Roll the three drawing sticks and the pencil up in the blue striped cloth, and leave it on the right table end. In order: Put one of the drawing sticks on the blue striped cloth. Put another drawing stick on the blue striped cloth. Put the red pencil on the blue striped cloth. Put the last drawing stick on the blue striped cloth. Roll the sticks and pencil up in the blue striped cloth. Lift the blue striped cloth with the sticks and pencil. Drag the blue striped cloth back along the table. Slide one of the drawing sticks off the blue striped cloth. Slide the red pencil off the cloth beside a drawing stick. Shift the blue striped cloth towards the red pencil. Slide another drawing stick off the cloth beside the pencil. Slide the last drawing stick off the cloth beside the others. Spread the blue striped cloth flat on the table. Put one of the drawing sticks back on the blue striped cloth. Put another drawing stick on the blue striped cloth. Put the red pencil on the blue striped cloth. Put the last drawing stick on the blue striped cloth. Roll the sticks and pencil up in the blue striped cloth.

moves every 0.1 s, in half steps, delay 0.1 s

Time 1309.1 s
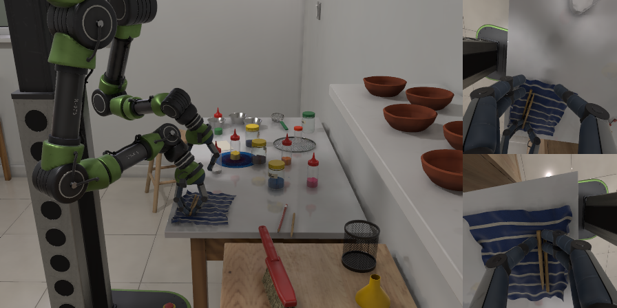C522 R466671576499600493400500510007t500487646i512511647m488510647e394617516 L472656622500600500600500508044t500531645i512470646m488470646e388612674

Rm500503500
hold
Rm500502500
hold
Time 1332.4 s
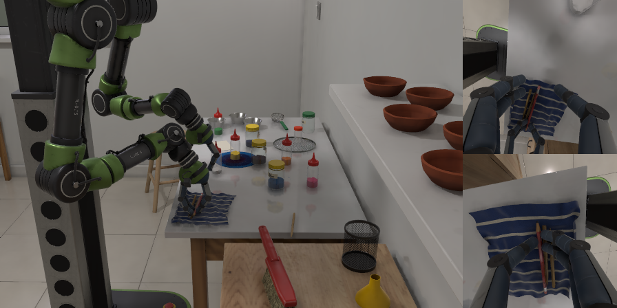C522 R469671577500600494400500510004t500489646i512510647m488510647e395618518 L472656622500600500600500508044t500531645i512470646m488470646e388612674

Rt500496500i500504500m500505500
Rt500497500
Rm500504501
hold
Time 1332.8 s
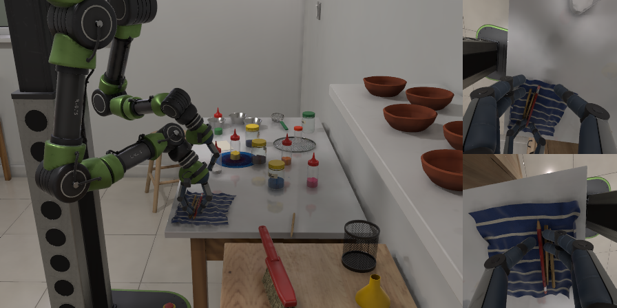C522 R469671577500600494400500510012t500485646i512513647m488514646e395618518 L472656622500600500600500508044t500531645i512470646m488470646e388612674

hold
hold
hold
hold
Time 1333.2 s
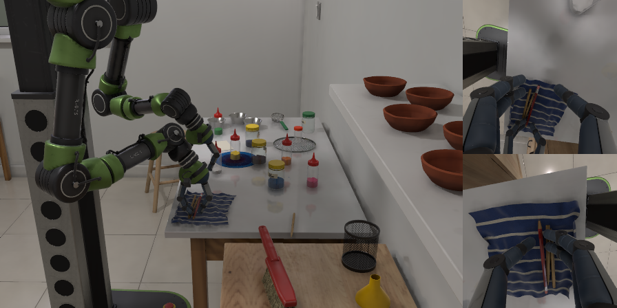C522 R469671577500600494400500510014t500484646i512514647m488516647e395618518 L472656622500600500600500508044t500531645i512470646m488470646e388612674

R499498498
R499494498502500499500
R499488498503500500500
R500482497i500501500m500499500
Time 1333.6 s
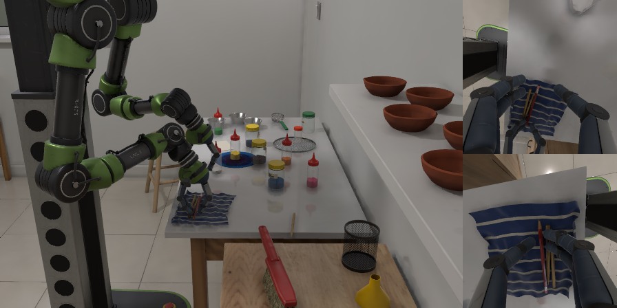C522 R469671577500600494400500510014t500484646i512514647m488516647e395618518 L472656622500600500600500508044t500531645i512470646m488470646e388612674

R500478497503500500500
R500476497m500499499
R499476496
R500478497502498499500
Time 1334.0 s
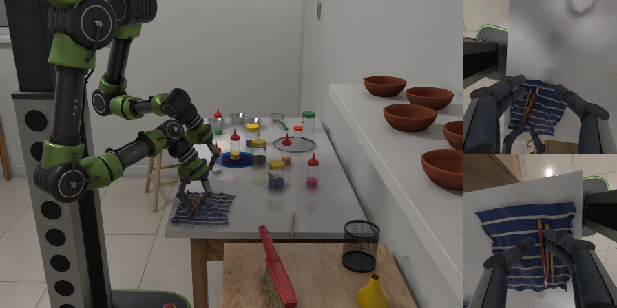C522 R469667577500600496400500510014t500484646i512515647m488515647e394617518 L472656622500600500600500508044t500531645i512470646m488470646e388612674

R499482498
R499486498503500500500
hold
R500496500
